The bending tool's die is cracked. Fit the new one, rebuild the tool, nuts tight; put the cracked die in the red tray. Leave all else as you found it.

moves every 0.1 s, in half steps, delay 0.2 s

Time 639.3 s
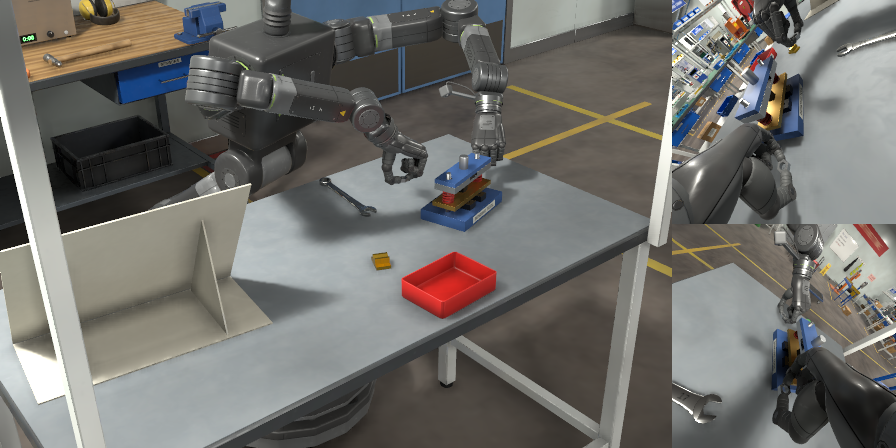C527 R527701676500600500588500547004t517533606i518560608m506545562r490543556l478542551e437628642 L576716720500600500515500599005t518468607i518441608m507455563r490457556l478458551e574652819

R500552500e505550486 L497520502
R497540500e502544489 L496520505
R496524501e500532493 L498516504
R497510500e499518496
hold
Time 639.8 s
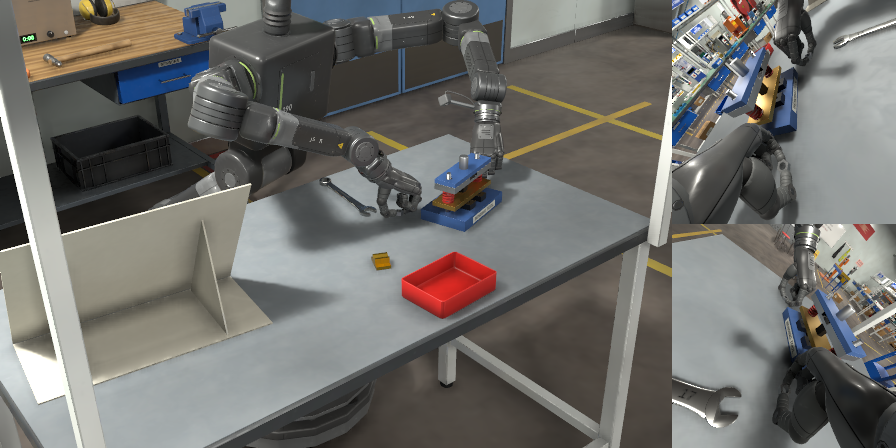C527 R526720676499600501591500540004t517533606i518560608m506545562r490543556l478542551e438641638 L575722721500600500515500599005t518468607i518441608m507455563r490457556l478458551e574654819

hold
hold
R501496504t501503498i501494497 Lt501495498i501505498
R500496507t500501500i500499500 L500496500t500499500i500501500
R500494507t500499500i500501500 Lt500501500i500499500
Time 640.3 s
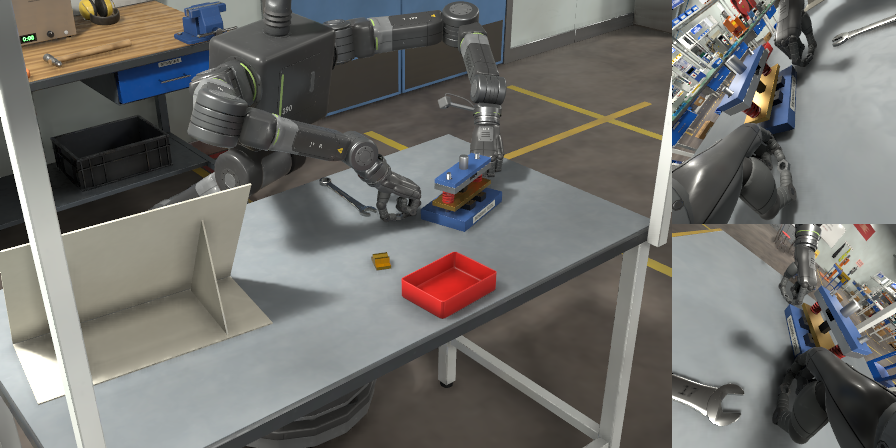C527 R526722676499600501591500540004t517533606i518560608m506545562r490543556l478542551e438643637 L575723721500600500515500599005t518468607i518441608m507455563r490457556l478458551e574655819

R500494503t500498500i500501500 L500494500t500502500
R498488501t500497500i500501499 L498488501t500502499i500499499
R498480501t500497501i500502499 L498474501t500503500i500498500
R498464504t499493501i499507499m500499503r500499502l500499501 L496436501t499506500i499492500m500501503r500501502l500501501e496470505
R500450503t500495500i499507500m500499507r500497503l501497503 L496396501t499506501i499492500m500501507r500503503l501503503e493452508
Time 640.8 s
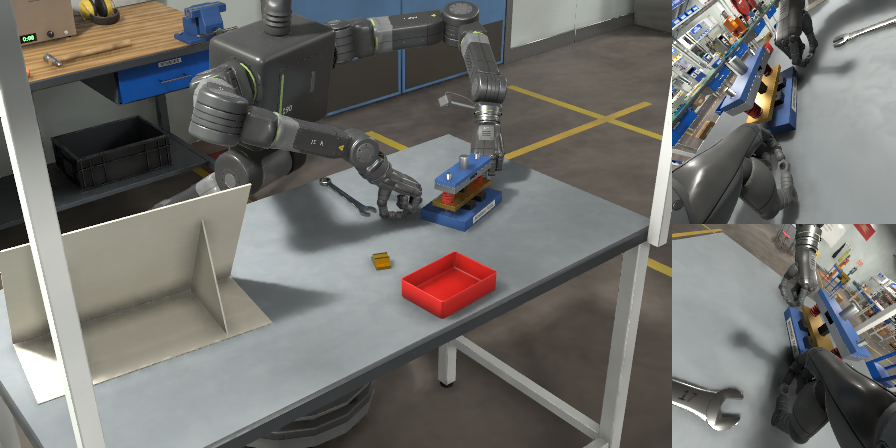C527 R526720677499600501591500540008t517530606i518562608m506545562r490543556l478542551e439643638 L575722721500600500515500599008t518470607i518439608m507455563r490457556l478458551e574654819

R500440503m500498507r500498506l500499504 L497370500t499503500m500502507r500502506l501502505e492448506
R498446501m500500506r500499504l500499503 L499376498m499500506r500501504e492456503
R498464501m500500505 L499418498t500500499m499500504l500500502
Rr500500502l500500503 L499466498m500500503r500500502l500500502
R500498500
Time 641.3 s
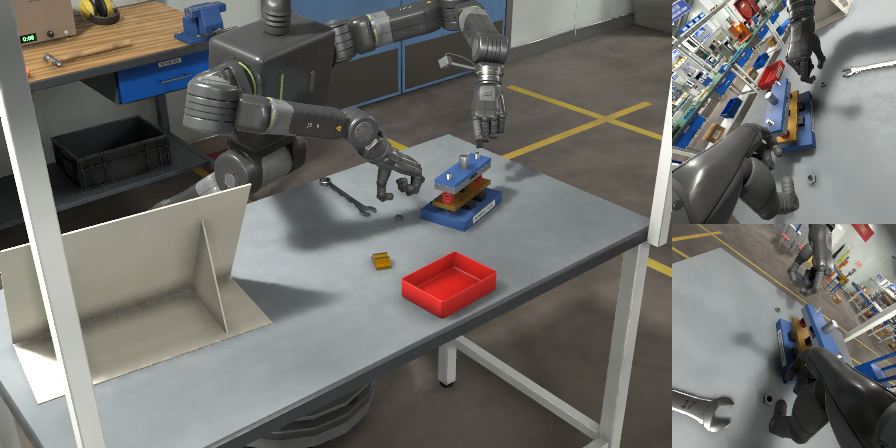C527 R526708677500600501591500540016t517525606i517569608m506543571r490540562l478540555e436638638 L575696720501600500515500599017t517476607i517431608m506457572r490459561l479461556e573644821

Rr500500502l501501503 Lm500500501r500500502l500500502
Rm500500501r500500502l501500502 Lr500500502l500500502
Rt500499501i500501502 Lr500500502
Rt501494509i500508511m499501512 Lr500500502
Rt502482517i502522517m498510532
Rt499471515i502530512m499538546r500500501
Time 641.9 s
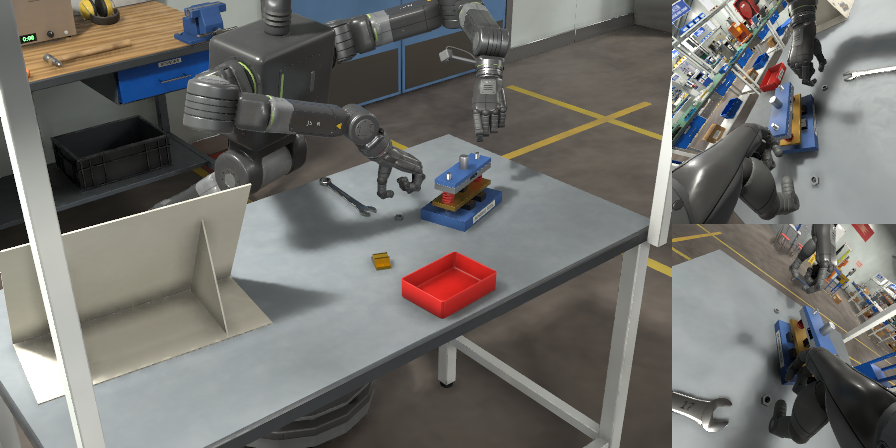C527 R526708677499600501591500540017t517524607i517570608m506543574r490540565l479540559e436638638 L575694720500600500515500599017t517476606i517430608m506457574r490460565l479461559e572643821

Rt498472506i505524503m501559535
Ri506512499m502543516
Rt498492498m502524501
Rm500510499
hold
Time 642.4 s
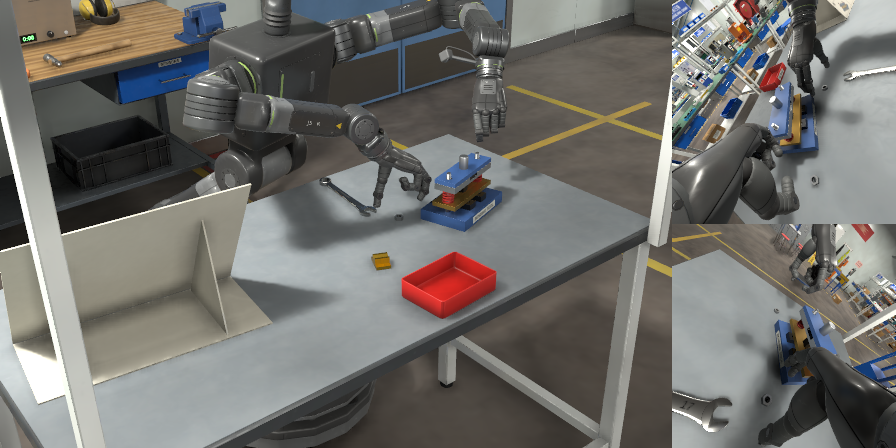C527 R526708677499600501591500540094t516491624i522604624m506596626r490540566l479540559e436638638 L575694720500600500515500599017t517476606i517430608m506457574r490460566l479461559e572643821

Rm500503500
Lt500500501i500499502
Lt501505508i499493510
Lt501516516i498480516
Lt500528515i498474513
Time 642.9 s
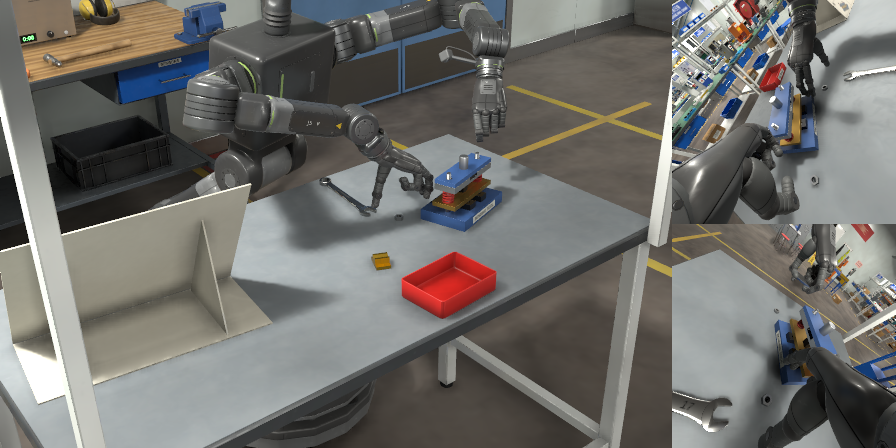C527 R526708677499600501591500540096t515488623i524606624m506606625r490540566l479540559e436638638 L575694720500600500515500599018t517476607i517429610m506457574r490460566l479461559e572643821

Lt500528508i500475505
Lt499519501
Lt498508499i501494499
Lt498503499
Li500499500
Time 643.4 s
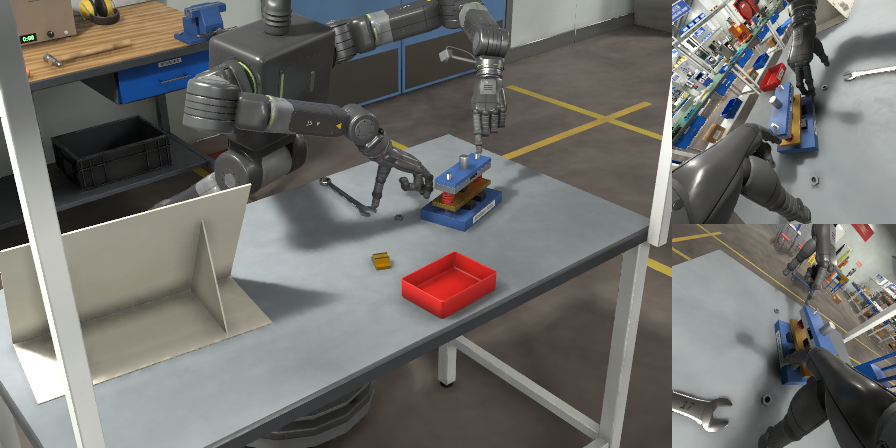C527 R526708677499600501591500540096t515488623i524606624m506606625r490540566l479540559e436638638 L575694720500600500515500599071t516512623i516395624m506457574r490460566l479461559e572643821

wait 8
R498462501t500510501i500491501m500496500 L505500506500468500500t499496501i499504501
R502426503499502498500t500515501i500486501m500490500 L513502510500436500500t499491502i499509502
R526402511499514498500t500516501i500485501m500487500e514450519 L515500514499418498500t500492501i500508501
R554406519498526501500t500514500i500487500m500488500e548434531 L514498512499424498500t500494500i500506500
R594432525498540501500t500513500i500487500m500488500e588428547 L509498508497450500500t500496500i500505500
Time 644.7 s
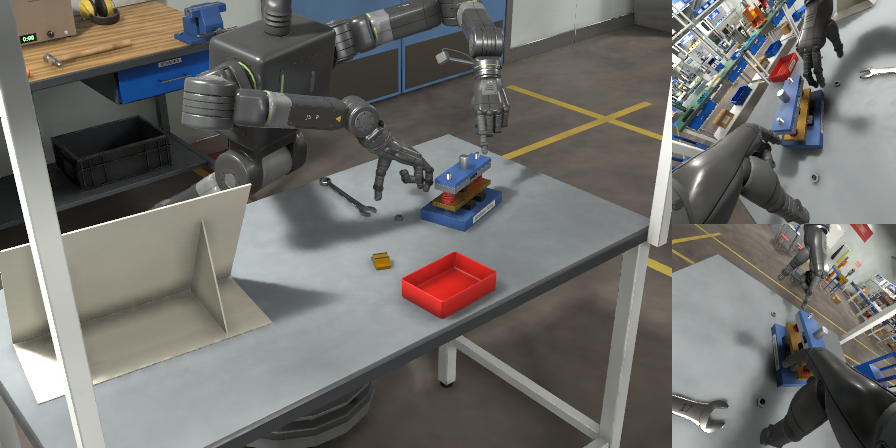C527 R527701677500600501592500540086t515497624i524596625m506601625r490540566l479540559e434635639 L577695721500600501494499600065t515508624i515399625m506457574r490460566l479461559e571641823

R616460528500550500500t500512500i500488500m500488500e614436562 Lt500496500i500504500
R620478527500552500500t500504500i500495500m500488500e616450568 L500500500500496500500t500495501i500506501
R607482522499546498500t500503500i500495500m500490500e601464567 Lt500499500i500501500
R575498516499532498500t500503500m500495500 Lt500497500i500503500
R542520509499518498500m500497500 Lt500493500i500508500m500500498r500500498l500500498
